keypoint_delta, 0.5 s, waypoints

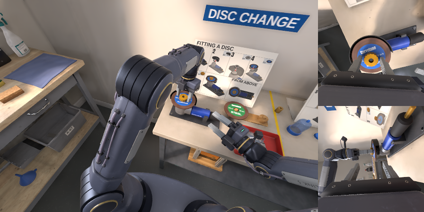R 230 479 311, -57 9 82, 5 100 -8, 70. L 123 492 465, 0 100 0, 74 0 -67, 54. Camera 623, 0 77 63, 100 0 0

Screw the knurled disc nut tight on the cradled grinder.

R500500500 L500501500485500515516500484
